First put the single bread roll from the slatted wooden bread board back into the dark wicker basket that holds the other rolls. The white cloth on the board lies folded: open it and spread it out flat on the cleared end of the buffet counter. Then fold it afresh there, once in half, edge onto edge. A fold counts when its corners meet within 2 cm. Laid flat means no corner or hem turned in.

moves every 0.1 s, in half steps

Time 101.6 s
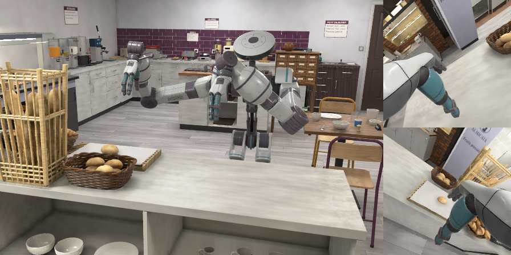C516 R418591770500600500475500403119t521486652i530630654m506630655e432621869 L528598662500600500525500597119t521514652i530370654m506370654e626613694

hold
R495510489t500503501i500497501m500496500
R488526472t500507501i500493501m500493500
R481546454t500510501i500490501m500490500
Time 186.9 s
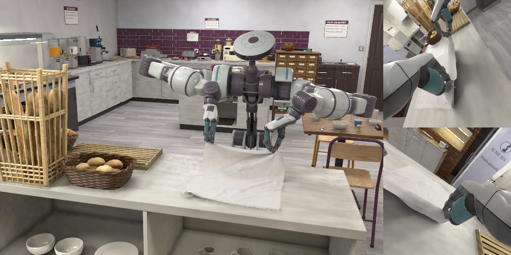C516 R523631677496599486478485404000t521555650i530567653m506568652e442559782 L595635654498600493600503506000t521448653i531432656m506435655e718598714

R482430430481496503500e504486500 L482436429490490503500t502487496i499511496e467478474
R481430431481496503500e504488498 L482432429490490503500t502489496i499510496e470476477
R481432431479496502500 L482434433488490504500t502487496i499511496e469476478
R481432431479494502500 L482434433488488506500t502486495i499513496m501505498e473476482
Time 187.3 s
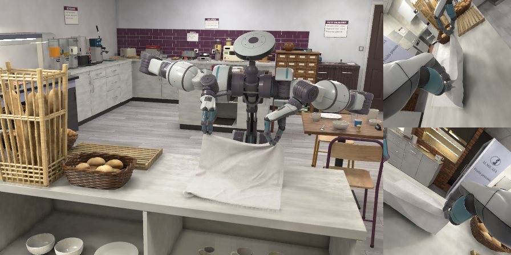C516 R519616661495596472481472406000t521555650i530567653m506568652e443557781 L591621639496599486599506513000t520448653i531432655m505435654e711593709

R482432433477494503500 L483434432488488506500t503484494i499514495
R484430434476494501500 L484432434486488507500t503482493i499515494m501506497
R482434435476492501500 L482434435486488507500t503480493i498515494
R482432435474492502500 L482432435486488507500
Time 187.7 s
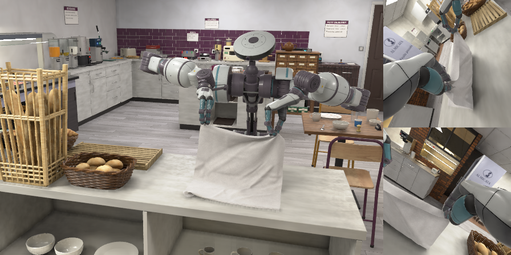C516 R515601646495590457487456411000t521555650i530567653m506568652e444555780 L587606624492597477597513521000t520448653i530432656m506436654e704589705

R480432434474492502500e503506492 L482432435486488507500e467470483
R482434433476492501500e503510487 L482432435486488507500e467468483
R482434433476494501500e506510486 L484432434486486507500e463470485
R482434433474494502500 L482436435486486507500e463474485
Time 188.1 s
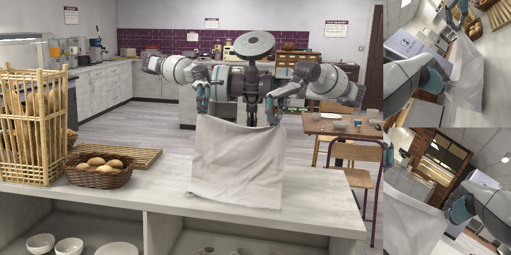C516 R511586631497581442492442419000t521555650i530567653m506568652e445555778 L583591610490594468594520529000t520448653i529432656m506435655e696582701

R482434433475492504500 L482434435486488507500
R482432433474492502500 L482432435485488505500
R482436433474492502500 L482434435485488505500
R482438433476492501500 L482432433486488507500
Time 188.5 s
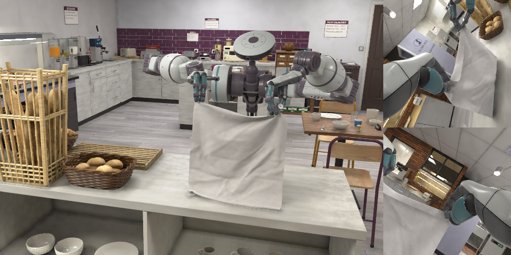C516 R507571617499570429498429430000t521555650i530567653m506568652e448556773 L579577596488590458590527534000t520448653i529432656m506435654e686577698

R483440437478494500500 L483438437486490507500e457470491
R484448443480494501500 L484446443488492506500
R488456450482494500500 L489452452488492504500
R488458454484496499500 L489458456490494503500
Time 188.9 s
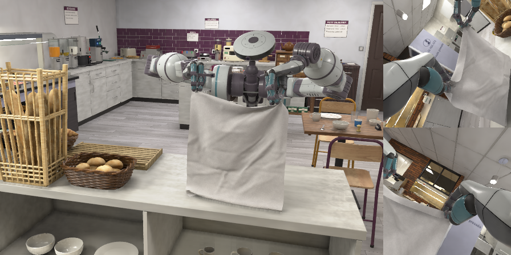C516 R504559604502561421501421439000t521555650i530567653m506568652e452558767 L576565584487587451586534537000t520448653i529432656m506435654e676571695

R487466457487496500500 L490462458490496503500
R490464458488494499500 L487462457493496504500
R487466457488494499500 L489462456493496504500
R489464456488496499500 L489462456493496504500
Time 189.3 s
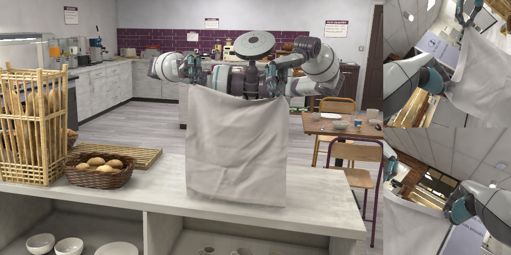C516 R502551595505554416503416446000t521555650i530567653m506568652e456560761 L574557574486584447585538538000t520448653i529432656m506435654e665567694

R487466457488496499500 L489464456492496502500
R490464458488494499500 L488464459492496502500
R489472465490496498500 L491468464
R492478475493498499500e515528477 L494476474495498503500
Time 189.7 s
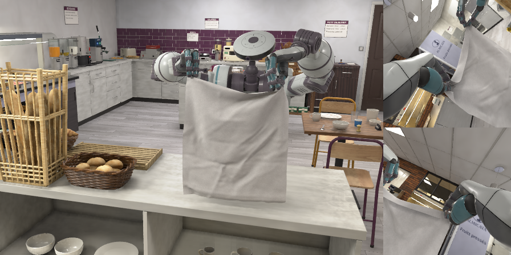C516 R500545587508549413504413451000t521555650i530567653m506568652e461562755 L572550567486582445583540538000t520448653i529432656m506435654e652562694

R494486488e507522487 L495488487
Re502514495 L500494496t503483494i500514495
R503494501496500500500 Lt502489496i500511496m500504498e504494503
L503500501t502491497i500509497m500503499
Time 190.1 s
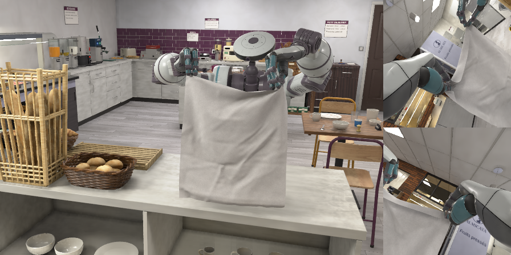C516 R499544586508547412504412453000t521555650i530567653m506568652e462566752 L571549565485581443583541538000t520448653i530432656m506435654e649561694

hold
hold
hold
hold
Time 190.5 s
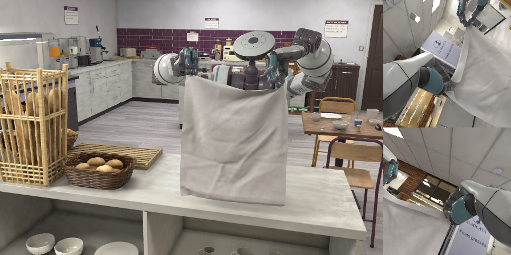C516 R499543586508547412504412454000t521555650i530567653m506568652e462566752 L571549565485581443583541538000t520449653i530432656m506435655e649560694

hold
hold
hold
hold
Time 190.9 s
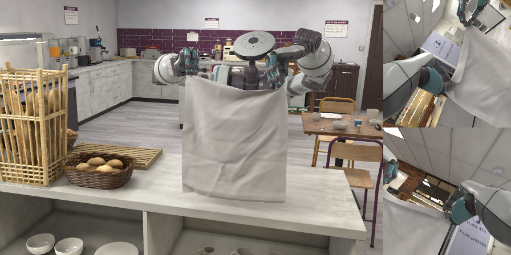C516 R499543586508547412504412454000t521555650i530567653m506568652e462567752 L571549565485581443583541538000t520449653i530432656m506435655e649560694

hold
hold
hold
hold
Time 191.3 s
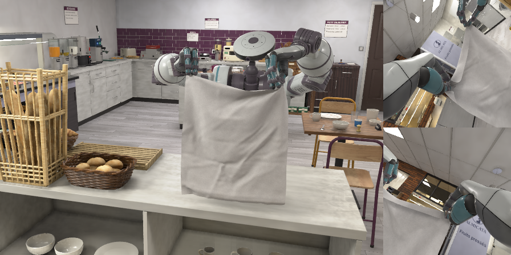C516 R499543586508547412504412454000t521555650i530567653m506568652e462567752 L571549565485581443583541538000t520449653i530432656m506435655e649560694

hold
hold
hold
hold
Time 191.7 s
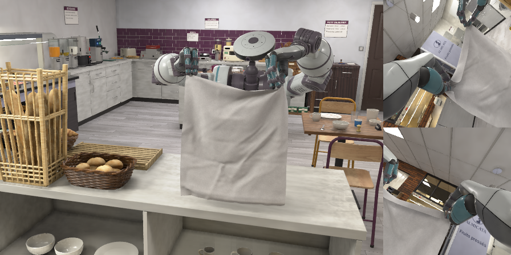C516 R499543586508547412504412454000t521555650i530567653m506568652e462567752 L571549565485581443583541538000t520449653i530432656m506435655e649560694

hold
hold
hold
hold
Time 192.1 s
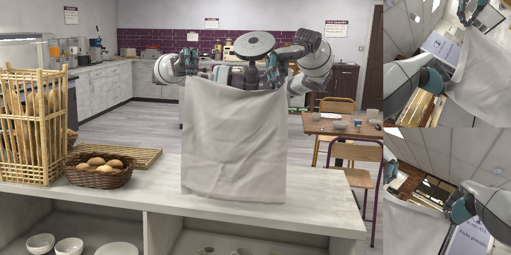C516 R499543586508547412504412454000t521555650i530567653m506568652e462567752 L571549565485581443583541538000t520449653i530432656m506435655e649560694

hold
hold
hold
hold
hold
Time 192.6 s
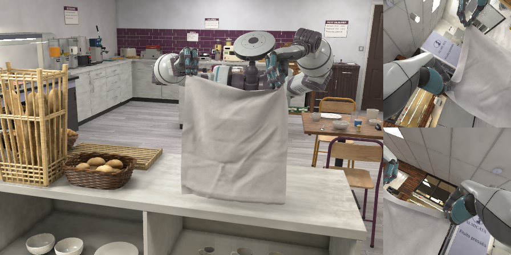C516 R499543586508547412504412454000t521555650i530567653m506568652e462567752 L571549565485581443583541538000t520449653i530432656m506435655e649560694

hold
hold
hold
R500504500503500501500 L500502500
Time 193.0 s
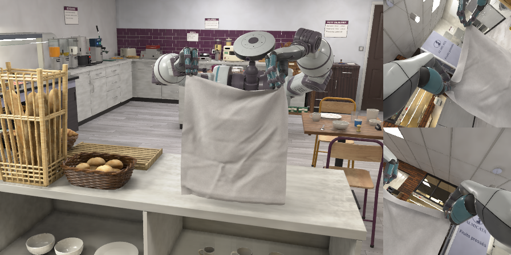C516 R499543586508547412504412453000t521555650i530567653m506568652e462567752 L571549565485581443583541538000t520449653i530432656m506435655e649560694

R504518503503502501500e497494504 L499518503502500499500
R505532506504504500500e492506506 L501534506
R505544511504504500500e486520507 L504544512503500501500
R508544516504504500500 L506544517504500500500t502490497i499510497
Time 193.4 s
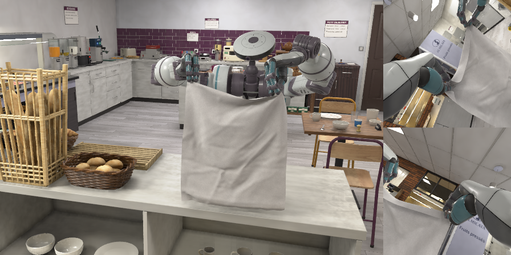C516 R500551587506549413503413451000t521555650i530567653m506568652e460568754 L572556567486582444583541539000t520449653i530432656m506435655e654564693

R509536527505504502500 L506538526
R510528537507504501500 L507526537t502487496i499511496m501504498
R511520544506504499500 L511522544504500500500t502489496i499510496
R512520546506504499500 L512522546t502487496i499511496
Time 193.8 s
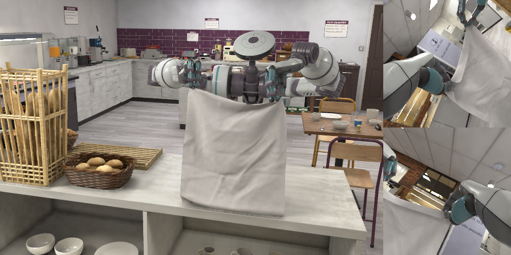C516 R502556595503553415502415447000t521555650i530567653m506568652e455569758 L574562575487583446583539540000t520449653i530432656m506436655e666569694

R513524543509504500500 L511524544506502499500t502485495i499512495m500505498
R511528544510504502500 L513530543506502499500t503483494i499514495m500505497
R514532549512506501500 L513534547508502498500t503481493i499515494m500506497
R514538554513508500500 L515538555508500498500t503480493i499516494e553512511
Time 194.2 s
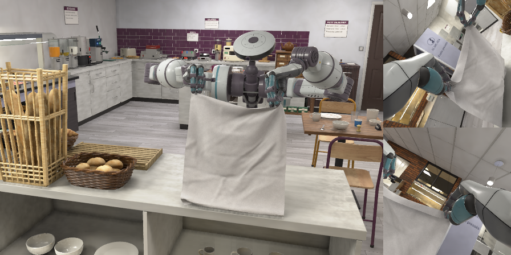C516 R505563606500558419499419442000t521555650i530567653m506568652e450567765 L576569585487585449584537541000t520448653i530432656m506436654e678573695

R517536556516508501500 L514536558508502498500e552510514
R516538557516506501500 L516538557509504495500e548512516
R517542561518506500500e485490528 L517544559511508495500e544512516
R517558563520508499500e484494526 L518554562512510492500
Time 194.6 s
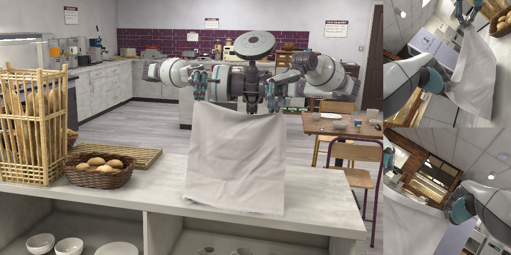C516 R508573619496567426496426433000t521555650i530567653m506568652e447565771 L580578598489588454586532540000t520448653i529432656m505436655e689575699

R519558564521508498500e486492525 L518558565512512492500
R519552564521508498500 L516550566512514492500
R519562569524508499500 L518560567513514491500m501507497
R519556569521508498500 L518556567512514492500
